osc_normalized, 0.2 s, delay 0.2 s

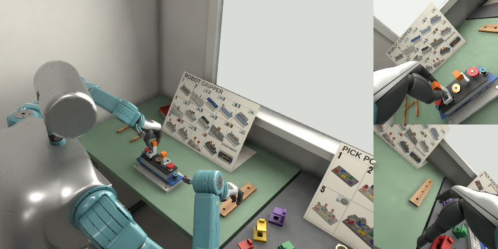R 488 -255 108, 0 0 -100, 100 0 0, 96, tips 15 -12 123, 21 106 124, 4 106 125. L 496 134 133, 1 0 -100, -100 -8 -1, 4, tips 16 -35 124, 16 -62 125, 6 -45 62. Base. Camera -133 -734 970, 56 60 -57, 75 -67 3

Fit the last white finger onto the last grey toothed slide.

[0.000, 0.000, 0.000, 0.000, 0.000, 0.000, -1.00, 0.000, 0.000, 0.000, 0.000, 0.000, 0.000, 0.000, 0.000, 0.000, 0.004, 0.001, -0.020, 0.000, 0.000, 0.000, 1.00, 0.000, 0.000, 0.000, 0.000, 0.000, 0.000, 0.000, 0.000, 0.000, 0.000, 0.000, 0.000]
